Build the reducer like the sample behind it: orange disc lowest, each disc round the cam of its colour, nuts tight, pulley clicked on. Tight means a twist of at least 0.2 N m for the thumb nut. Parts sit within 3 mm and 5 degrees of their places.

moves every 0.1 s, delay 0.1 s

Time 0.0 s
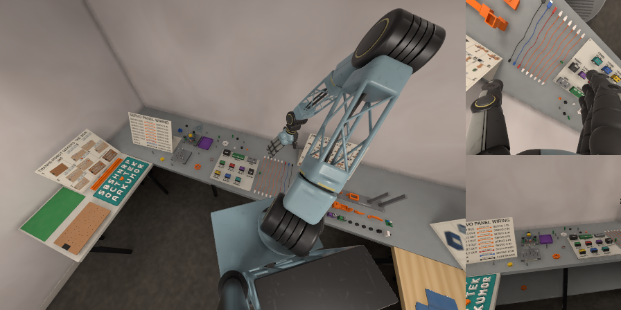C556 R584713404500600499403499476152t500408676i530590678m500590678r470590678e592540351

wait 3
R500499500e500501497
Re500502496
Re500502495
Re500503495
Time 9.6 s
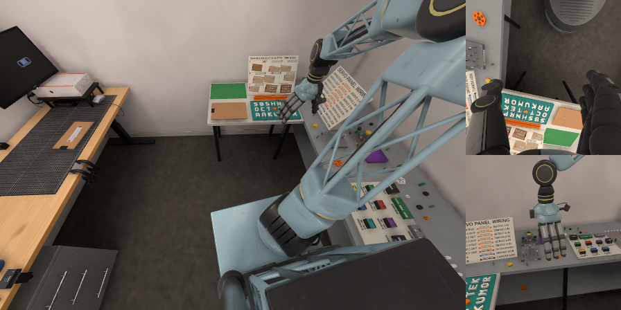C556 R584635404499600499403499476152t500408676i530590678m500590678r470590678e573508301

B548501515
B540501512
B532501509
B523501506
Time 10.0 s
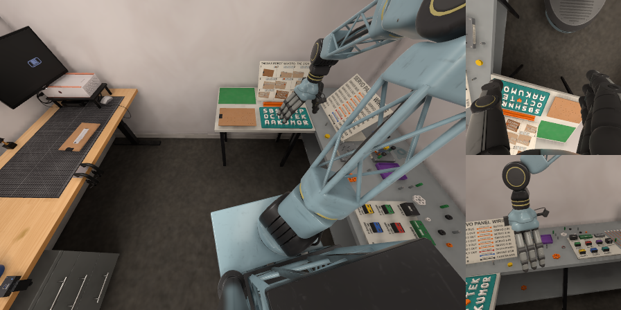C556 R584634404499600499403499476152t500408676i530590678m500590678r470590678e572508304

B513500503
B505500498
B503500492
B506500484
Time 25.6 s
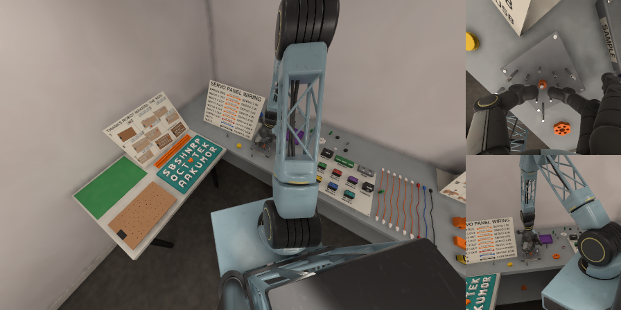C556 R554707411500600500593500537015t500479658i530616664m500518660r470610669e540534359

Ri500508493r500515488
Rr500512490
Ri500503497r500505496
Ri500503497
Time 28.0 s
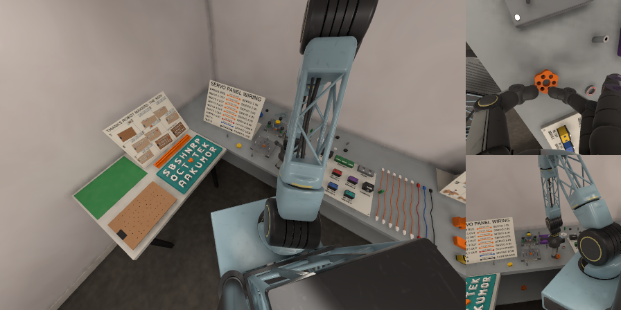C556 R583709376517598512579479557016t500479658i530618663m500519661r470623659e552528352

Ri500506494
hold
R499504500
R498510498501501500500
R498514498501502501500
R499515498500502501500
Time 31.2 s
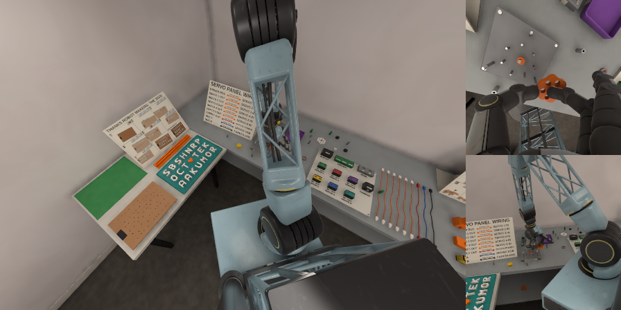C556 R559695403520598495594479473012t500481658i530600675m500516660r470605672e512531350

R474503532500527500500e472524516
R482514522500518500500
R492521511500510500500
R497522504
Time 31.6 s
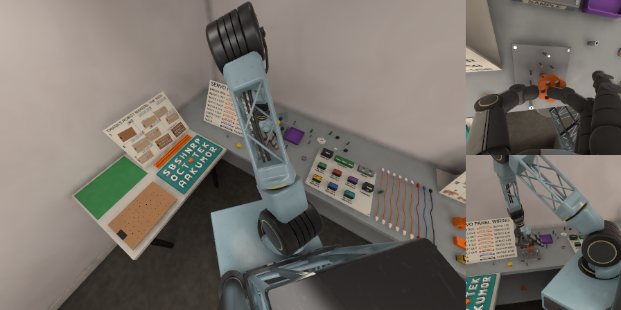C556 R550698413518598489582478446012t500481658i530600675m500516660r470602674e503539355

R500516501501500501500
hold
hold
hold
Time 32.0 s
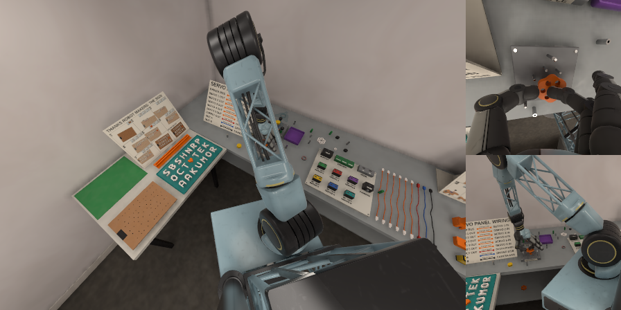C556 R550704414518598489581479445012t500481658i530600675m500516660r470602674e502544360

hold
R500500500
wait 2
R501504500501499501500
R501509499502498503500
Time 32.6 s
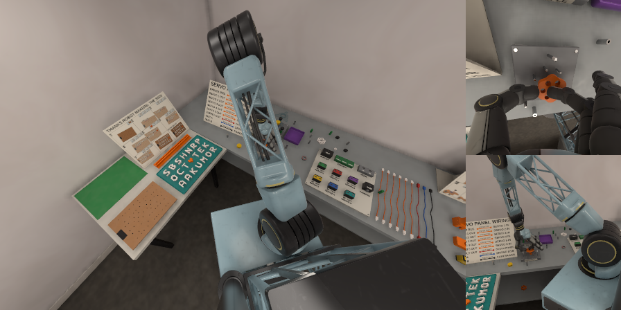C556 R550704414517598490581480445012t500481658i530600675m500516660r470602674e503544360

R501511499
R501510500
hold
R500502500
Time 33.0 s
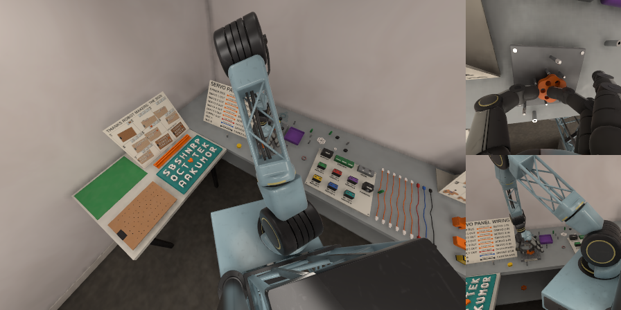C556 R550708413515598491582482446012t500481658i530600675m500516660r470602674e506545362

hold
hold
Rt500504498m500493497r500505497
Rt500501499m500498499r500502499
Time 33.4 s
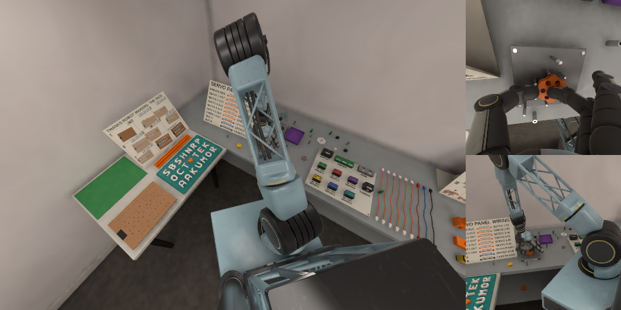C556 R550709414515598491582482446012t500481658i530600675m500516660r470602674e506545362

Rt500499500m500501500r500501500
Rr500499500
Rt500498500
Rm500502500r500497502
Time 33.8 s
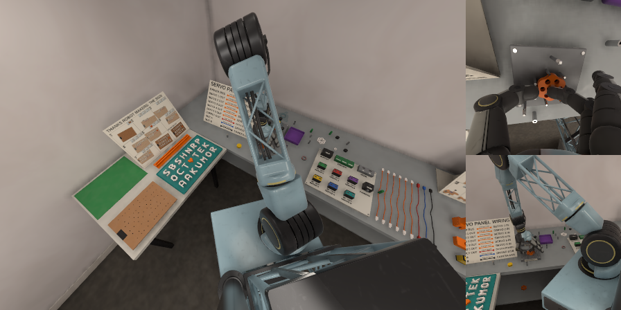C556 R550708414515598491582482446014t500480658i530600675m500517660r470601674e506545362

Ri500507496m500502500r500504498
Rr500505497
Rr500506496
hold
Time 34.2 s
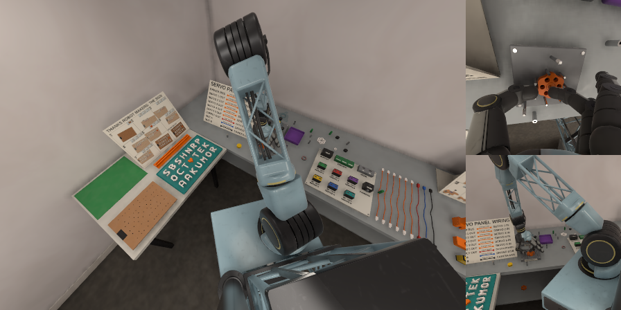C556 R550708414515598491582482446016t500479658i530606671m500518660r470604673e506545362

hold
R500490500t500498500m500503500
R502480500
R510477499i500508494m500502500r500507495
R521481498500500501500i500512491r500514490
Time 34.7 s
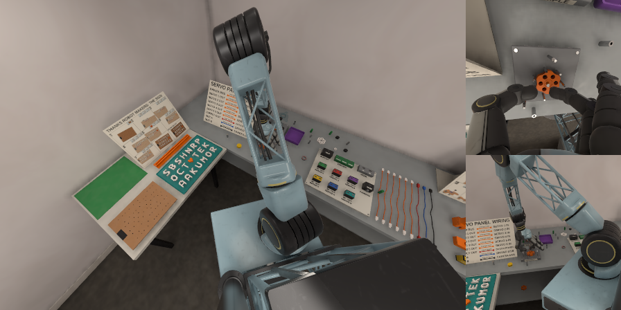C556 R552702414515598491582483446020t500477658i530608670m500521660r470605672e507541359

R537486498i500513490r500513491
R550489498501501502500i500511492
R558493498i500507494r500511491
R562495498501501502500r500508493
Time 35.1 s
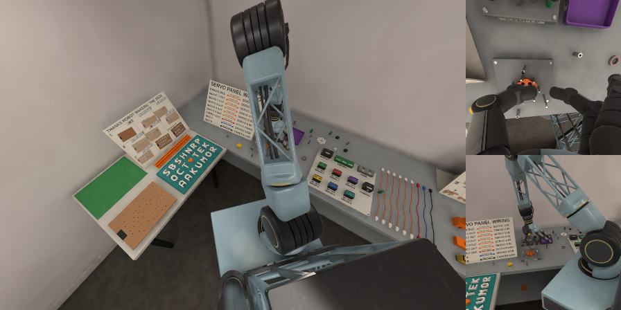C556 R572697413513599492582485445021t500477658i530622659m500521660r470618663e520537360

R561497497502501502500i500502498
R561499497502501502500r500503497
R561500497r500504496
R562501498501500501500
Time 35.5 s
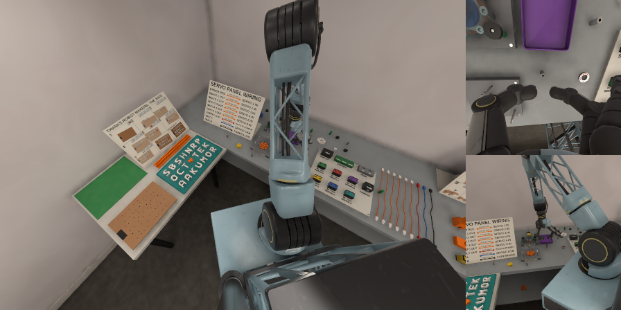C556 R598696412509599494582489444021t500477658i530624657m500521660r470621660e540538363

R562501497502501502500
R562502497502501502500r500503497
R561504497502501502500
R560505498502501502500
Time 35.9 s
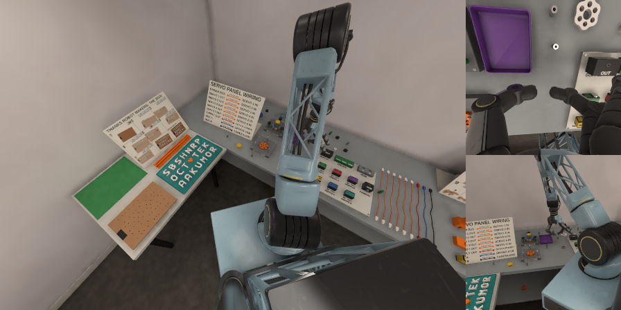C556 R625698410506600496582493443021t500477658i530624657m500521660r470621661e560542365

R561505497r500503497
R561506497502500501500
R561508497502501502500e549518498
R561509497502501502500r500503497
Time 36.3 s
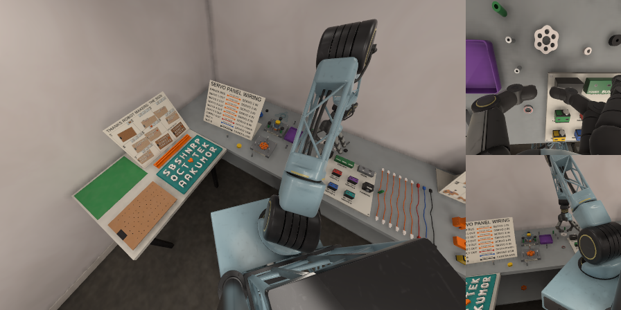C556 R652701409503600497582496443021t500477658i530624657m500521660r470619662e581550366

R558512498502501501500
R553514498502501501500r500503497
R540516498r500503497
R526516498r500503497
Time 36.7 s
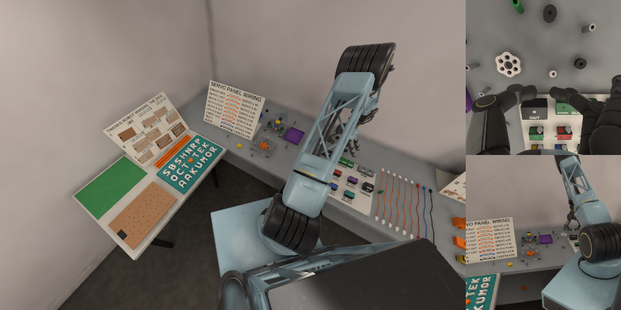C556 R674707408500600499581499442021t500477658i530624657m500521660r470617664e598561366

R511510500501500500500
Rr500505496
hold
Rr500506495
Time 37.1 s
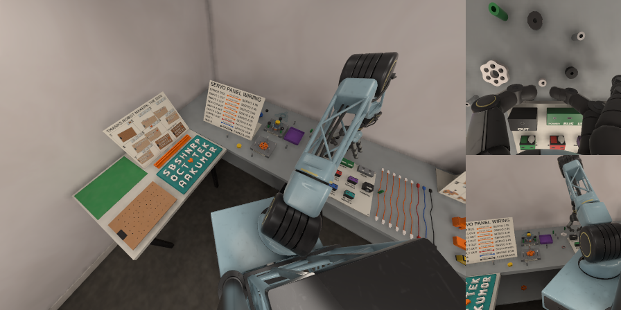C556 R678710408500600500581500442021t500477658i530624657m500521660r470617663e601564366

Rr500505496
Rr500505496
hold
hold
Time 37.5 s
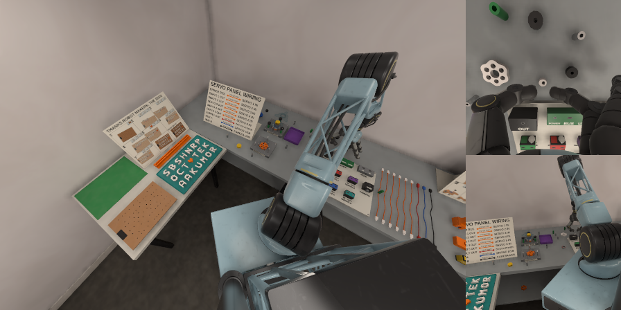C556 R677710408500600500581500442021t500477658i530624657m500521660r470623658e601564366

R500506500500499500500r500502498
R500512500500497500500
R500515500
R500513500
R499509499
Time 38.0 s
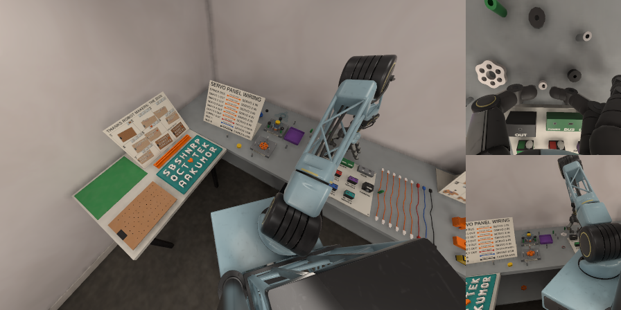C556 R677715408500600500583500444021t500477658i530624657m500521660r470623659e602567367

R500505499
R500503500
hold
hold
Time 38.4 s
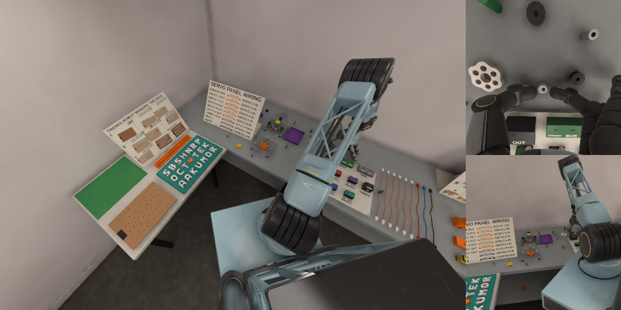C556 R677717408500600500583500444021t500477658i530624657m500521660r470623659e603568367

hold
Rt500503500m500496500r500502498
R500500500500499500500t500505500m500495500
Rm500495500
Rt500504500m500495500
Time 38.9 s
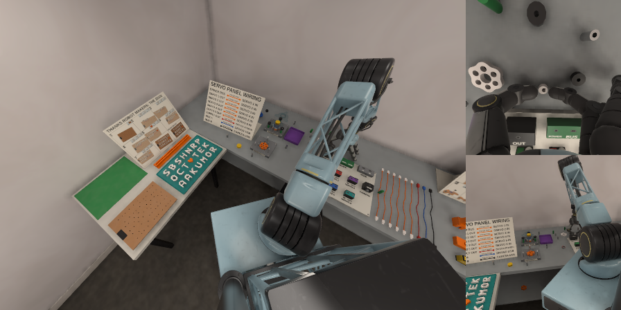C556 R677717408500600500583500445014t500480658i530624657m500517660r470622659e603568367

Rt500503500m500495500
Rt500500501m500498500
Rt500500499i500499501m500496498r500502498
Rt500503497i500494505m500493495r500498501
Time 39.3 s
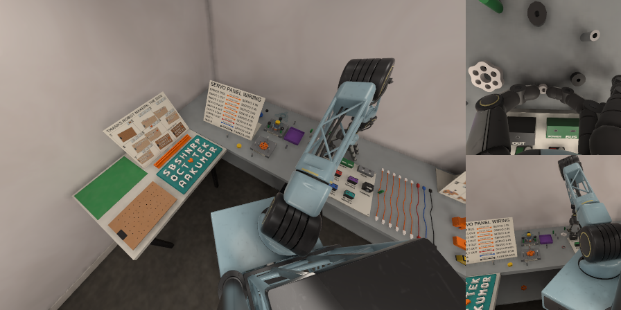C556 R677717408500600500583500445010t500481659i530624657m500515661r470622659e603568367

Rt500505496i500493506m500491494r500494505
Ri500492506m500492495r500492506
R500494499t500507496i500492506m500491495r500494504
R500484499i500492506r500496503
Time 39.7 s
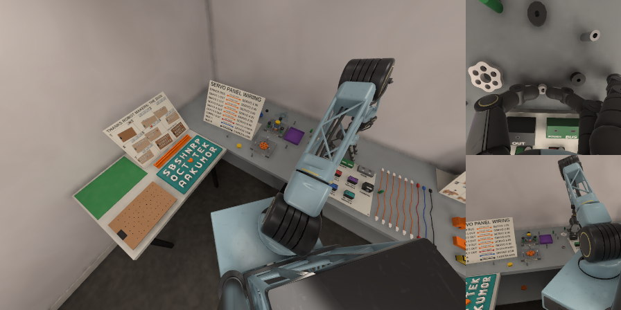C556 R677717408500600500583500445010t500481658i530616664m500514660r470612668e603568367

R495478500i500492505r500499500
R486478501i500492505r500501499
R473481501i500492505
R458483502i500492505r500495503
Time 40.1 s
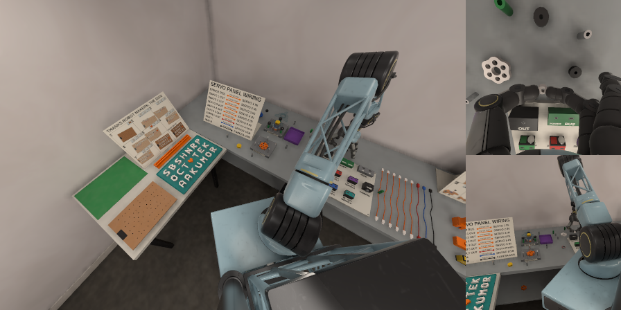C556 R673708408500600500583500445010t500481658i530607670m500514660r470608670e597559365

R447485502500499500500i500492504
R442488502
R441490502i500495502m500491496r500497501
R441492502
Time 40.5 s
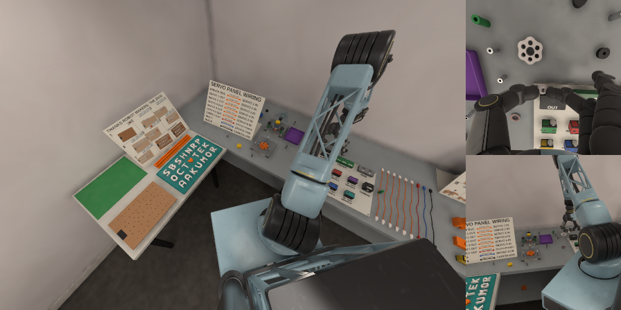C556 R654703409501600501584500445010t500481658i530598675m500514660r470603673e585550364

R441494502499499500500i500497501r500497501
R441495502m500490495r500495502
R440495503500499501500
R440496502500499501500r500495502
